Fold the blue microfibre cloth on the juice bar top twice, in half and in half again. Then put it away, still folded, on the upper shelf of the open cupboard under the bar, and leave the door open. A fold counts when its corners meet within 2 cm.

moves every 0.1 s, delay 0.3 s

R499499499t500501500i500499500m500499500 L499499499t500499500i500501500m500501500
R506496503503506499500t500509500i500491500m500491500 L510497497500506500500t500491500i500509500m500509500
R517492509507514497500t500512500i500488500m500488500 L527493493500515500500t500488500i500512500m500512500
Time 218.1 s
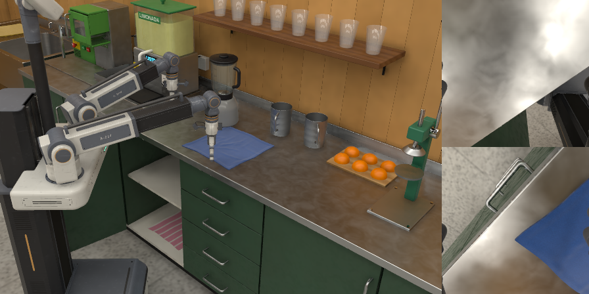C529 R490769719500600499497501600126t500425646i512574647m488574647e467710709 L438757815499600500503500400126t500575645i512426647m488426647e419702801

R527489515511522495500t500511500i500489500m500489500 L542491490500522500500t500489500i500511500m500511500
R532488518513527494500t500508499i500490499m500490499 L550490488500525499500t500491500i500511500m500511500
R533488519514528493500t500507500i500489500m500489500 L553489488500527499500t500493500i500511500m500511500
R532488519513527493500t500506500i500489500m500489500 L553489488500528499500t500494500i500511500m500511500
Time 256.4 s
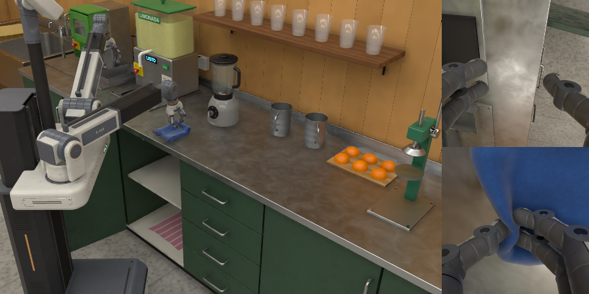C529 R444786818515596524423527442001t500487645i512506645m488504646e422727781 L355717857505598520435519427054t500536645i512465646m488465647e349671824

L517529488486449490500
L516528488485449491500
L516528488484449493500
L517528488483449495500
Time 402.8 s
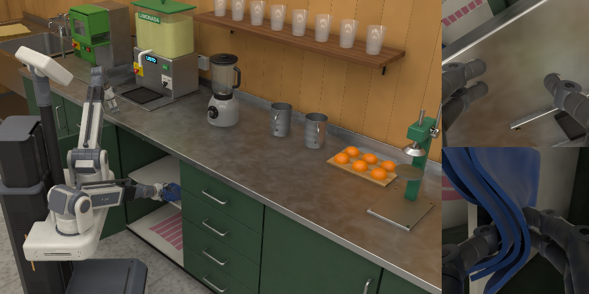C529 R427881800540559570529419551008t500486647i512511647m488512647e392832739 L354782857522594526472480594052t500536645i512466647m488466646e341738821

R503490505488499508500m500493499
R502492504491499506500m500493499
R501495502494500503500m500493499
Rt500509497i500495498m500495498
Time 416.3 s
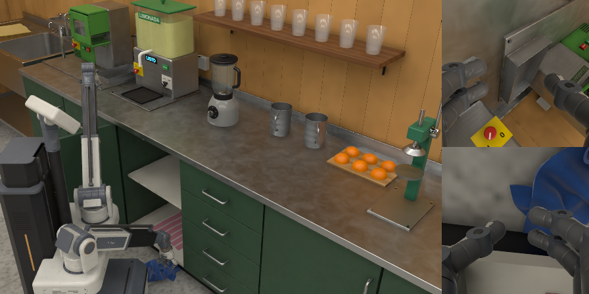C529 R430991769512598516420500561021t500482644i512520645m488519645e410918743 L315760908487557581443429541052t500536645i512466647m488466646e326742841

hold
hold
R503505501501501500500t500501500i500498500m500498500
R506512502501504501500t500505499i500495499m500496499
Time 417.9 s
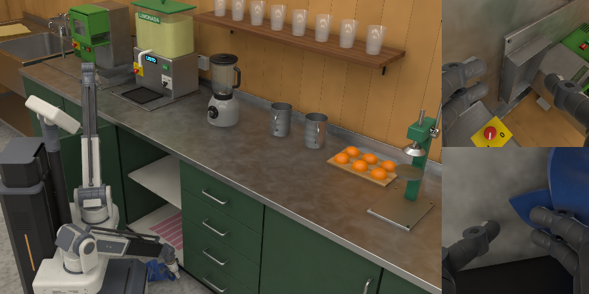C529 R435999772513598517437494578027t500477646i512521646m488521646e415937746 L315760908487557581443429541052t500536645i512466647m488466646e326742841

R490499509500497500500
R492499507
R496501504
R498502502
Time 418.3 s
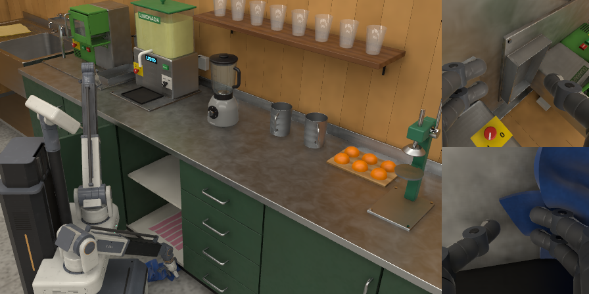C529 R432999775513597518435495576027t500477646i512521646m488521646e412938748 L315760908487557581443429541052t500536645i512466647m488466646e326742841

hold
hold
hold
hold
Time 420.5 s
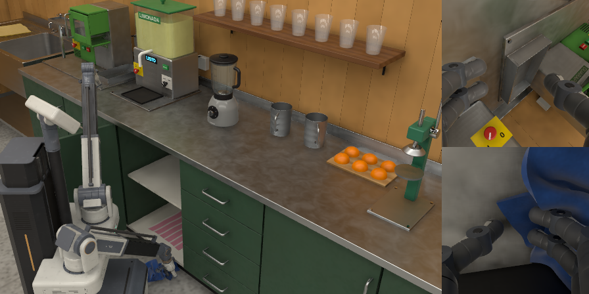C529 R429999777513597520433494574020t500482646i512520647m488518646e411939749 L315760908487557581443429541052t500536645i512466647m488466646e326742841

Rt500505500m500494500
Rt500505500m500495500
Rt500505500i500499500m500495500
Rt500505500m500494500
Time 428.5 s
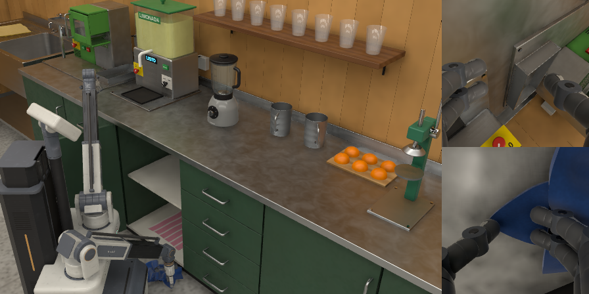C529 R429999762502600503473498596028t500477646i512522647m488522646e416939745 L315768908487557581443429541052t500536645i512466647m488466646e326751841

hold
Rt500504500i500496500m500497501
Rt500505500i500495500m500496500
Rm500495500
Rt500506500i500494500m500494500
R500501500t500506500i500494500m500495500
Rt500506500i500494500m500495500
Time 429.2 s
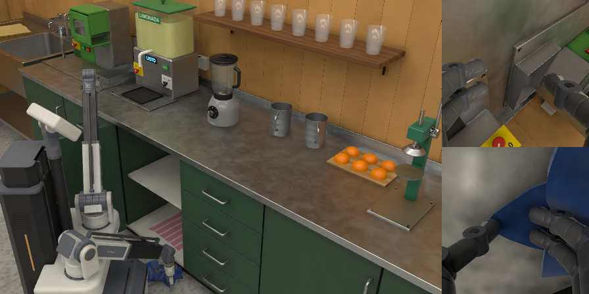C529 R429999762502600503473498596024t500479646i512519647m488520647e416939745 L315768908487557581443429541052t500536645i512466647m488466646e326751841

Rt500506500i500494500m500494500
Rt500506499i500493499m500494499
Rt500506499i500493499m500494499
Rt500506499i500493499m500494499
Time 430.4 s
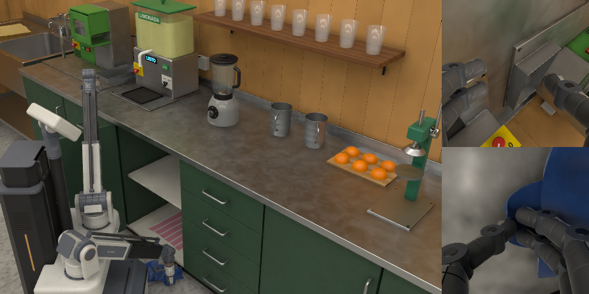C529 R429999763502600503473498596000t500493646i512509647m488508648e416939745 L315768908487557581443429541052t500536645i512466647m488466646e326751841

R501483495501500499500t500521486i500481491m500480490
R502475493501499499500
R502468491500497500500
R503459488500494500500t500518489
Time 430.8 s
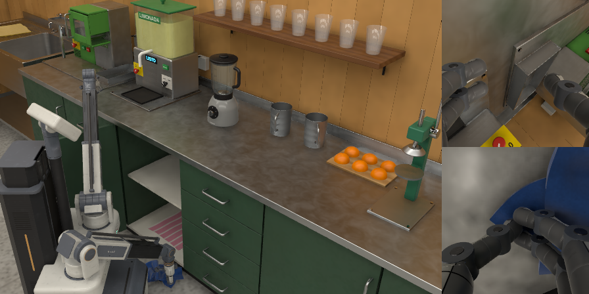C529 R429999761502600504473497596000t500499645i512505646m488503646e415935743 L315768908487557581443429541052t500536645i512466647m488466646e326751841

R503454485500492499500t500504497i500495498m500495497
R503452485500491499500
R503455487499490500500t500506497i500494498m500494497
R502465490499492500500t500513492i500489495m500489494
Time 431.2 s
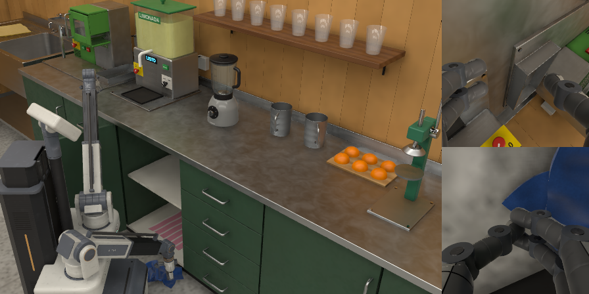C529 R430999758503600504468497595000t500500644i512503645m488502646e415925739 L315768908487557581443429541052t500536645i512466647m488466646e326751841

R501477493500495500500t500515492m500488494
R501488496t500512493i500490495m500489495
R500495498500499500500t500513493i500490495m500489495
R500499500t500511494i500491496m500490496
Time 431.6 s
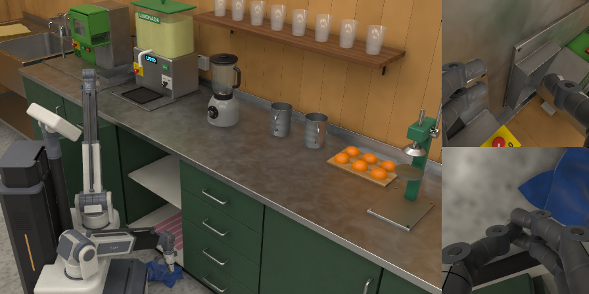C529 R431981752503600504455498589000t500498644i512503645m488502646e415907732 L315768908487557581443429541052t500536645i512466647m488466646e326751841

hold
Rt500510495i500492496m500491496
Rt500508496i500493497m500493496
Ri500494497
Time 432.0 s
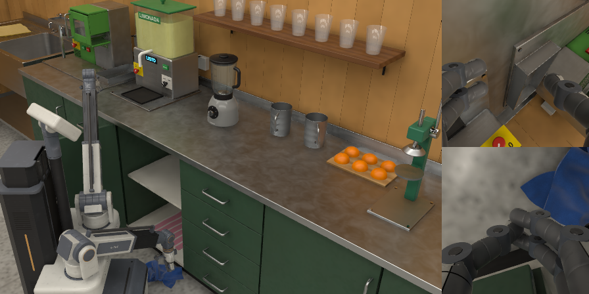C529 R432979751503600504454498589000t500499644i512503645m488502646e415906732 L315768908487557581443429541052t500536645i512466647m488466646e326751841

Rt500507496
Rt500509495i500493497m500492496
Rt500510494i500492496m500491496
Rt500511494i500491496
hold
Rm500490495
Ri500492496m500491495
Rt500510495m500491496
hold
Rt500510494m500491496
Rt500509495i500493497m500492496
hold
Rt500510495
Rt500509495
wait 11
R499507502500501500500
R499518505
R498531510500502500500
R497540513500503500500
R497547514500504500500
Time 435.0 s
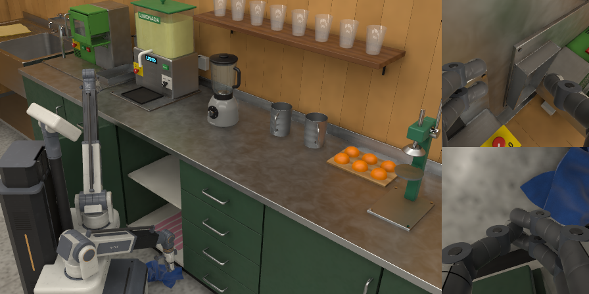C529 R431981752503600504454498589000t500498644i512503646m488502646e415907733 L315768908487557581443429541052t500536645i512466647m488466646e326751841

R497548513500504500500
R497542511
R498533508501502499500
R499523503
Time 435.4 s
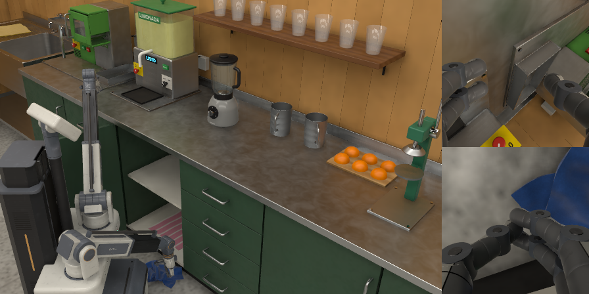C529 R430999757503600503459498591000t500498644i512503646m488502646e415927740 L315768908487557581443429541052t500536645i512466647m488466646e326751841

R500515501
R500510500
R500506500
R500502500t500519489i500486493m500484492
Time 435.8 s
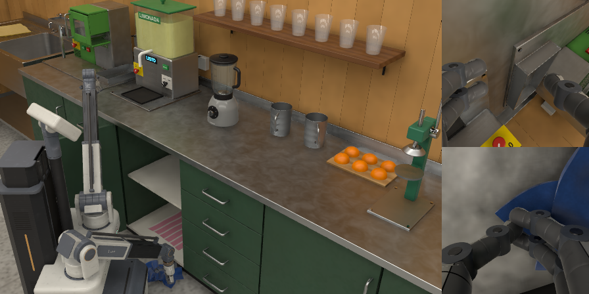C529 R430999760504600504461498592000t500498644i512503646m488502646e415937742 L315768908487557581443429541052t500536645i512466647m488466646e326751841

hold
hold
Ri500487493
R500500500
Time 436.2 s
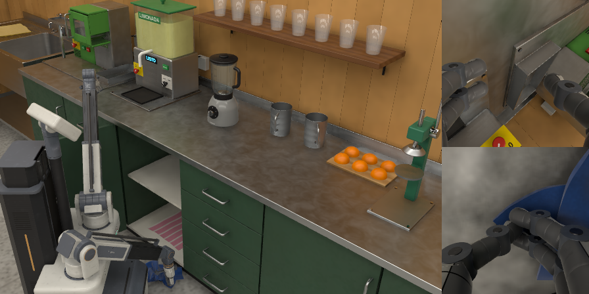C529 R430999760504600504461498592000t500500643i512502645m488501646e415939742 L315768908487557581443429541052t500536645i512466647m488466646e326751841

R500500500500500501500
hold
R500500499
R500500497
R501501494
R502500490
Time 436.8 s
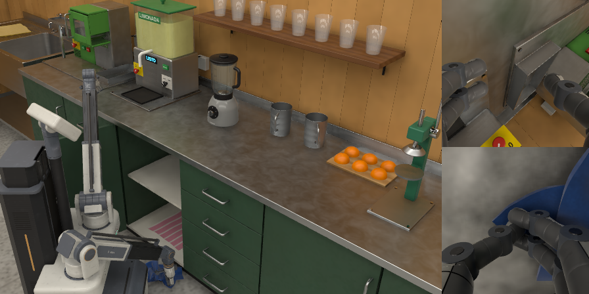C529 R429999760503600504461498592000t500501643i512502645m488501646e415939742 L315768908487557581443429541052t500536645i512466647m488466646e326751841

R503500487
R504501484
R505501482
R505500481
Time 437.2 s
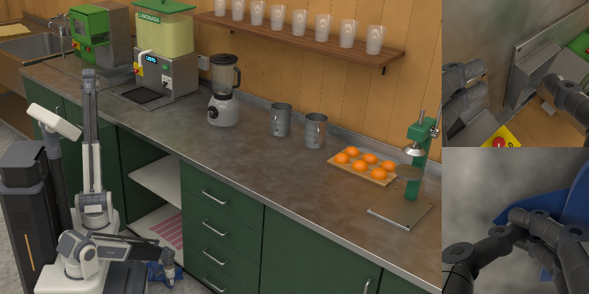C529 R430999758503600504461497592000t500501643i512502645m488501646e416939740 L315768908487557581443429541052t500536645i512466647m488466646e326751841

R505501481
R505501483
R504501485
R503501489
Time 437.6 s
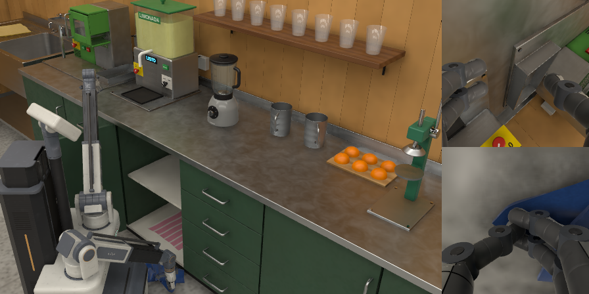C529 R432999750503600504461497592000t500501643i512502645m488501646e417939733 L315768908487557581443429541052t500536645i512466647m488466646e326751841

R502500492
hold
hold
R500501499
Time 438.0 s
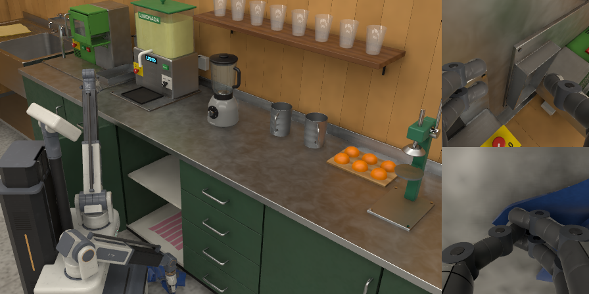C529 R433999745503600504461497592000t500501643i512502645m488501646e418938729 L315768908487557581443429541052t500536645i512466647m488466646e326751841

hold
R500498500t500515490i500488493m500486492
R499494500t500503497i500499498m500498497
R497489501499499499500t500486501i500512501m500511500
R495481503499498499500t500468502i500527501m500525501
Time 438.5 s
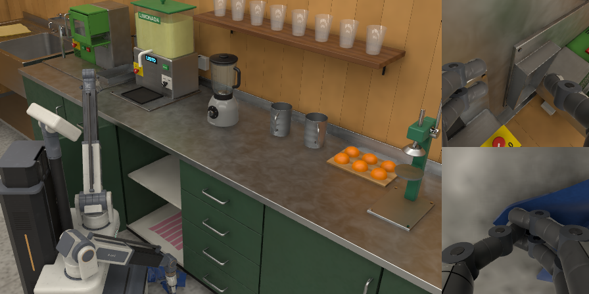C529 R434999745503600504461497592000t500501643i512502645m488501646e418938728 L315768908487557581443429541052t500536645i512466647m488466646e326751841

R493475504499497500500i500525502
R492472504t500477502i500521501m500521501
R493473504500498501500m500513500
R495479503
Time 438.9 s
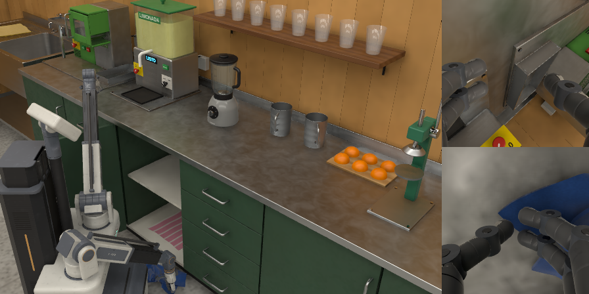C529 R432999745504600503459499591026t500477645i512521646m488519646e416932729 L315768908487557581443429541052t500536645i512466647m488466646e326751841

R496486502500499500500
R498493501
hold
R500499500
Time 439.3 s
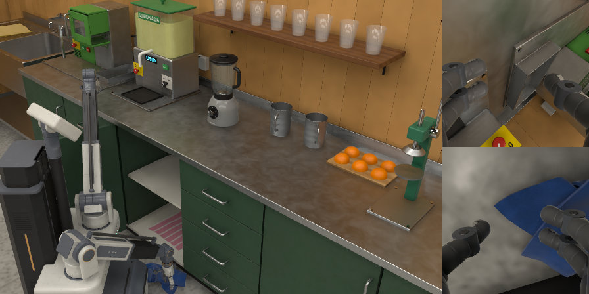C529 R429999747503600503457499590047t500467646i512532647m488531646e414924730 L315768908487557581443429541052t500536645i512466647m488466646e326751841

hold
R500502501499498500500t500502500i500499500
R498513505499489501500t500505499i500497500m500497500
R497522508498481502500t500501500i500499500m500499500
R497524508498479502500
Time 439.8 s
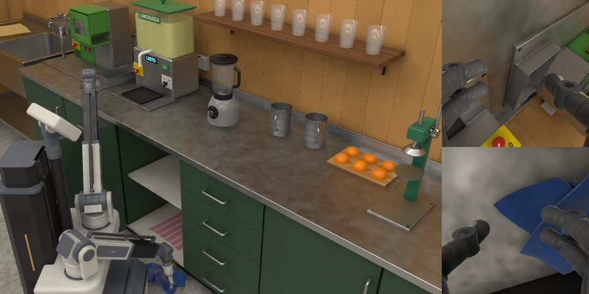C529 R429999747503600502457499590048t500467646i512532647m488532646e413924730 L315768908487557581443429541052t500536645i512466647m488466646e326751841

R498520507499483501500
R498516504500491501500
R499513502500497500500
R500512501
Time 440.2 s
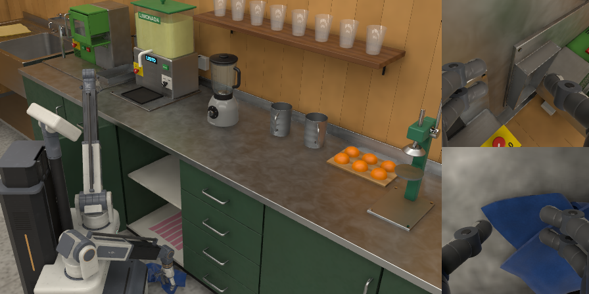C529 R428999750500600500434500575045t500469646i512531647m488531646e415933735 L315768908487557581443429541052t500536645i512466647m488466646e326751841

R500511500500500500500
hold
hold
R500500499
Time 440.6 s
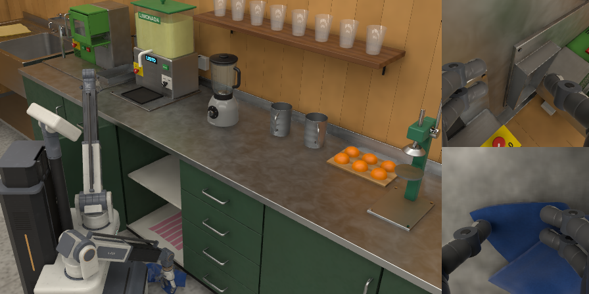C529 R427999751500600499431501573045t500469646i512531647m488531646e415937736 L315768908487557581443429541052t500536645i512466647m488466646e326751841

hold
Rt500505500i500495500m500495500
R500501500
R500502500t500505500
Rt500506500i500495500m500495500
Ri500495500
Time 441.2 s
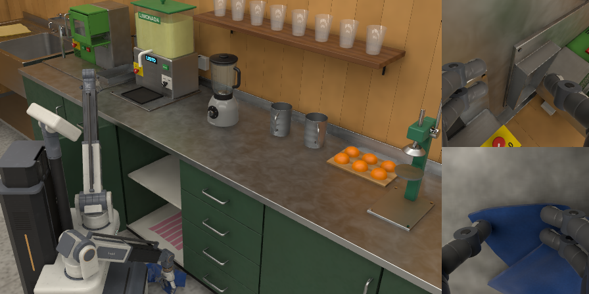C529 R427999751500600500432500573044t500469646i512531647m488530646e415938736 L315768908487557581443429541052t500536645i512466647m488466646e326751841

Rt500506500i500495500m500495500
Rt500506500i500495500m500495500
Rt500506500i500495500m500495500
Rt500507500i500494500m500495500
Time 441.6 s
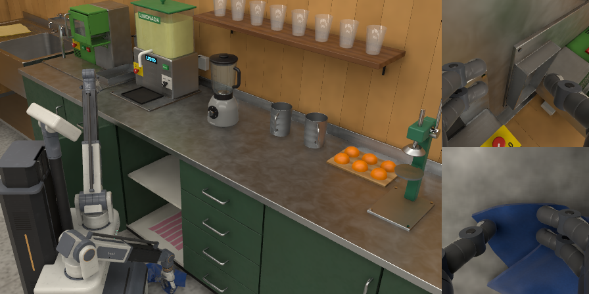C529 R427999751500600500432500573035t500475646i512527647m488527647e415938736 L315768908487557581443429541052t500536645i512466647m488466646e326751841

Rt500507500i500494500m500494500
Rt500507499i500494499
Rt500507499i500494499m500494499
Rt500507499i500494499m500493499
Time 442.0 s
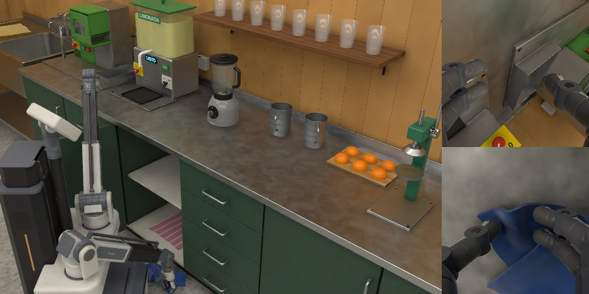C529 R428999751500600500432500573027t500480646i512523647m488524647e415938736 L315768908487557581443429541052t500536645i512466647m488466646e326751841

Rt500506499i500495500
Rt500506500i500495500
Rt500505500i500495500m500494500
Rt500505500i500495500
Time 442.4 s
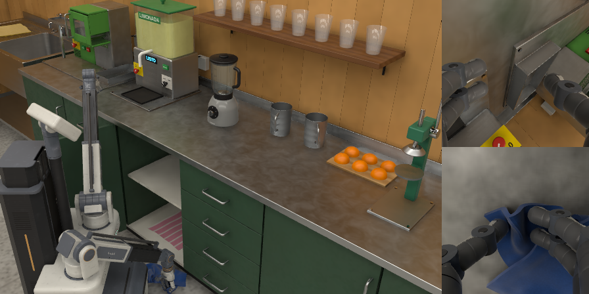C529 R427999751500600500432500573016t500486646i512518646m488520647e415938736 L315768908487557581443429541052t500536645i512466647m488466646e326751841

Rt500506500i500495500m500494500
Rt500506500i500494500m500493500
Rt500506499i500494499m500493499
Rt500504499i500493499m500498499
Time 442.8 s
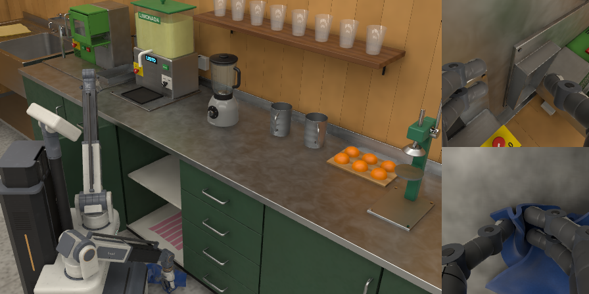C529 R427999751500600500432500573008t500491646i512515647m488517647e415938736 L315768908487557581443429541052t500536645i512466647m488466646e326751841

Rt500503499i500497499m500496499
R500502499t500511494i500491496m500490496
R500499498t500519490i500485494m500484494
R501495498500500500500t500523486i500480491m500480491
R501489498
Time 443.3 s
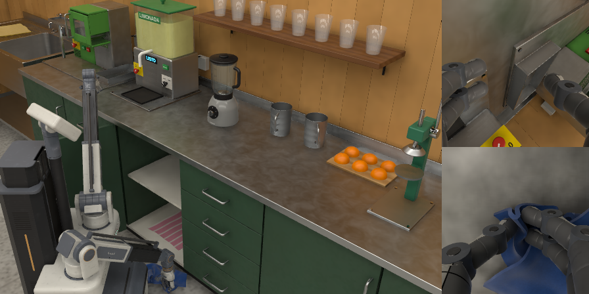C529 R427999751500600500432500573004t500494647i512514648m488515647e415938736 L315768908487557581443429541052t500536645i512466647m488466646e326751841

R501484498i500481492
R502478496500501500500
R502473495
R502468494500502500500
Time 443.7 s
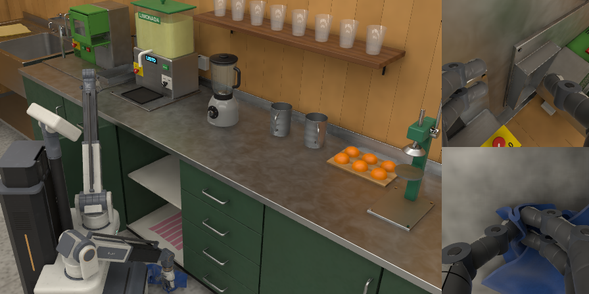C529 R428999750500600500432500573000t500496645i512512647m488512646e415935735 L315768908487557581443429541052t500536645i512466647m488466646e326751841

R502467494
R502472494500501500500
R502481496
R501490498
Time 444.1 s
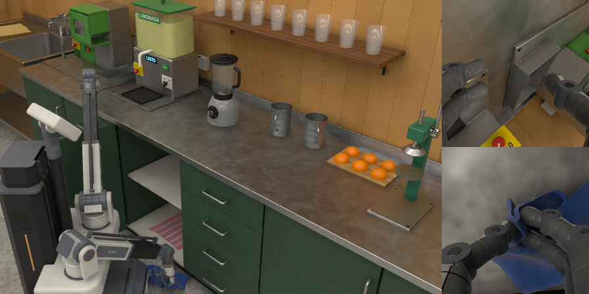C529 R429999748500600500433500574000t500496645i512512647m488512646e415924732 L315768908487557581443429541052t500536645i512466647m488466646e326751841

hold
hold
hold
hold
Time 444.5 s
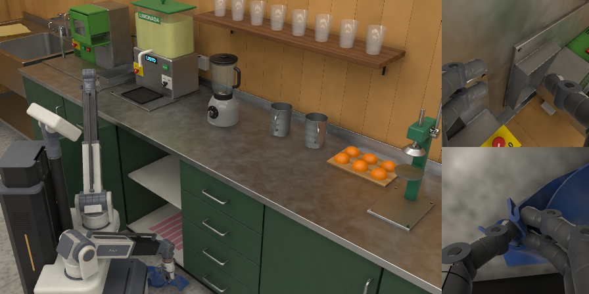C529 R429994747500600500434500575000t500496645i512512647m488512646e415919731 L315768908487557581443429541052t500536645i512466647m488466646e326751841

hold
R500497500 L500497499
R500494500e499496500 L500494499e500495500
R500491500e500492499 L500490499e500492500
R500488500e500489499 L500487499e500488499
R500485500e500486499 L500484499e500486500
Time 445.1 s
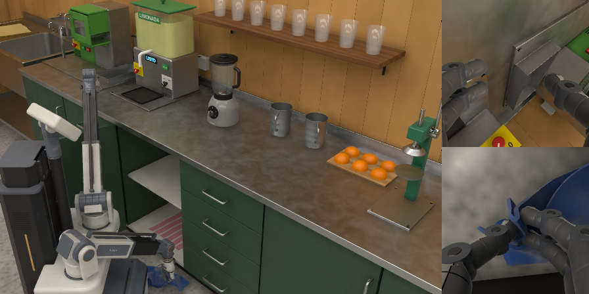C529 R429993747500600500434500575000t500496645i512512647m488512646e415918731 L315767908487557581443429541052t500536645i512466647m488466646e326750841

R500481500e500482499 L500481498e500482500
R500479499e500480499 L500478498e500480499
R500476499e500477499 L500475499e500476501
R500473500e500474499 L500472499e500474501
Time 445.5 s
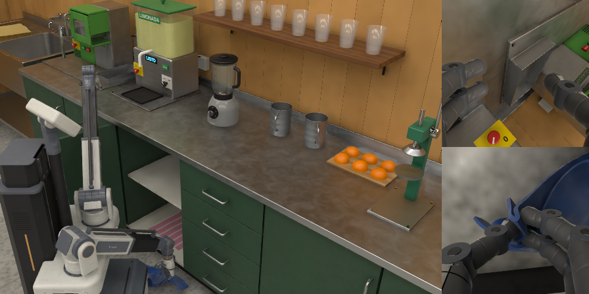C529 R429988747500600500434500575000t500496645i512512647m488512646e415914731 L315762908487557581443429541052t500536645i512466647m488466646e326746841

R500470500e499471500 L500469499e500471501
R500472500e499474499 L500472499e500473501
R500474500e500476500 L500475499e500476500
R500475500e500476500 L500475498e500476500
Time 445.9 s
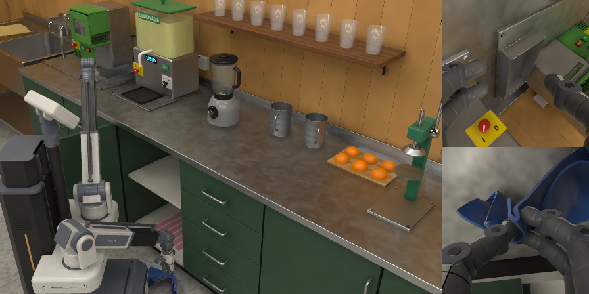C529 R429976747500600500434500575000t500496645i512512647m488511646e415901731 L316750908487557581443429541052t500536645i512466647m488466646e326733842

R500476500e500477500 L500475498e500476500
R500477500e500478500 L500476499e499477500
R500477500e500478499 L500477499e499478501
R500475500e500476499 L500474499e499475501
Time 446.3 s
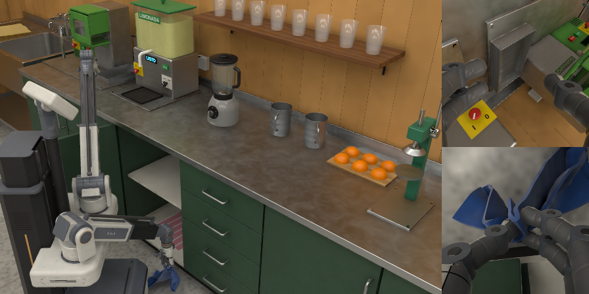C529 R429966747500600500434500575000t500496645i512512647m488511646e415891731 L316740908487557581443429541052t500536645i512466647m488466646e326722841

R500476499e500477499 L500475499e500476500
R500476499e500477499 L500476499e500477500
R500476500e500477499 L500476499e500477500
R500475500e500476500 L499474498e499476500
